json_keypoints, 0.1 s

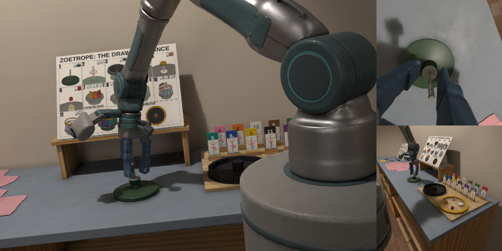R 470 451 811, -10 13 -99, -59 79 16, 36. Base. Camera -696 223 1213, 97 4 -23, 1 -99 -11
{"arm": {"points": [482.1, 435.3, 929.6, 486.1, 428.5, 806.6, 453.3, 472.9, 815.8]}, "base": [0.0, 0.0, 0.000]}

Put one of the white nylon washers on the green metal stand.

{"arm": {"points": [481.0, 435.7, 976.2, 488.3, 424.5, 852.6, 450.2, 476.1, 862.7]}, "base": [0.1, 0.1, 0.000]}
